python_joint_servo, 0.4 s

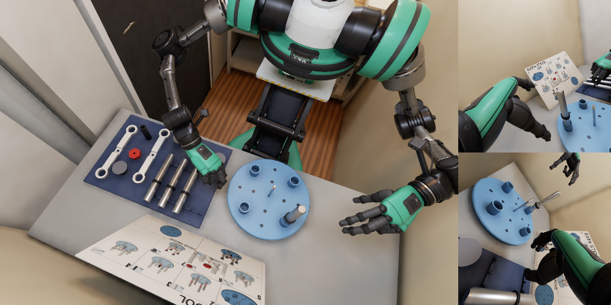R joints 43 49 -44 106 80 -55 -53, 507 -112 117, 35 9 -93, 11 99 13, 48, tips 15 16 124, 24 78 125, 7 78 125, -10 40 66, -22 39 59. L joints 3 41 22 120 83 -65 -7, 470 268 246, 26 -53 -81, -85 28 -45, 96, tips 15 12 123, 24 -105 124, 6 -106 125, -10 -40 66, -22 -39 60. Torso joints 278. Base. Camera 715 36 804, -42 -17 -89, -43 90 2
right.servo_j([0.757, 0.863, -0.773, 1.856, 1.400, -0.963, -0.921])
right.gripper.move(0.048)
right.move_thumb(0.015, 0.016, 0.124)
right.move_index(0.024, 0.078, 0.125)
right.move_middle(0.007, 0.078, 0.125)
right.move_ring(-0.010, 0.040, 0.066)
right.move_little(-0.022, 0.039, 0.059)
left.servo_j([0.054, 0.711, 0.380, 2.100, 1.448, -1.130, -0.119])
left.gripper.move(0.096)
left.move_thumb(0.015, 0.012, 0.123)
left.move_index(0.024, -0.105, 0.124)
left.move_middle(0.006, -0.106, 0.125)
left.move_ring(-0.010, -0.040, 0.066)
left.move_little(-0.022, -0.039, 0.060)
torso.move(0.278)
base.move(0.000, 0.000, 0.000)

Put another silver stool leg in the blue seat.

right.servo_j([0.664, 1.000, -0.726, 1.849, 1.495, -0.907, -1.310])
right.gripper.move(0.047)
right.move_thumb(0.016, 0.016, 0.124)
right.move_little(-0.021, 0.040, 0.059)
left.servo_j([0.054, 0.711, 0.380, 2.099, 1.449, -1.130, -0.120])
left.move_middle(0.005, -0.106, 0.125)
left.move_little(-0.021, -0.039, 0.060)
